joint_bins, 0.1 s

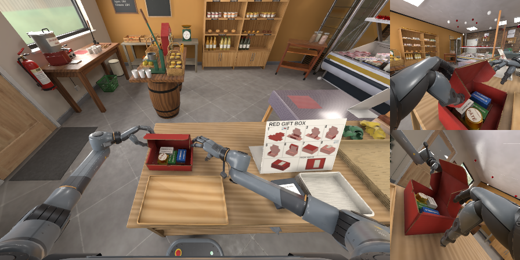R joints 17 47 -55 101 -5 3 46, 535 -26 941, 38 48 -79, 47 63 61, 96, tips 17 -13 122, 28 98 125, 6 107 125, -18 107 121. L joints 18 40 -13 58 -54 67 121, 583 245 985, -6 -78 -63, -80 41 -43, 49, tips 18 -15 123, 27 -81 125, 6 -79 124, -16 -80 121. Torso joints 765. Base. Head 0 46. Camera 131 0 1521, 70 0 -72, 0 -100 0

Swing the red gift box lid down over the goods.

127 128 128 128 128 128 127 255 128 128 128 128 126 129 128 128 128 128 128 128 127 127 129 128 129 128 124 129 128 128 128 128 128 128 128 128 128 128 128 128 128 128 128 128 128 128
